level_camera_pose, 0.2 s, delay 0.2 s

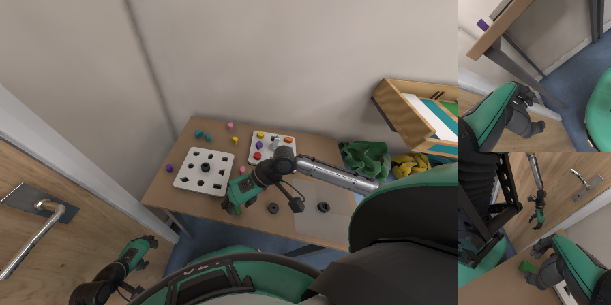R 43 489 170, 0 100 0, -95 1 -31, 35, tips 15 22 124, 24 71 125, 6 72 125, -10 40 66, -22 39 59. L -289 707 61, -1 100 0, -21 -1 -98, 40, tips 15 -19 125, 21 -74 125, 4 -74 125, -12 -75 122, -27 -77 109. Base. Camera 1351, 2 78 63, 100 -2 0
R511622293500600500405501469035t500500500i500500500m500500500r500500500l500500500 L428677265499600500479499402040t500500500i500500500m500500500r500500500l500500500 B500500500

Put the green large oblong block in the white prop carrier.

R510629293501600500405501469035r500501500l501500499 Lt501500499m500499500
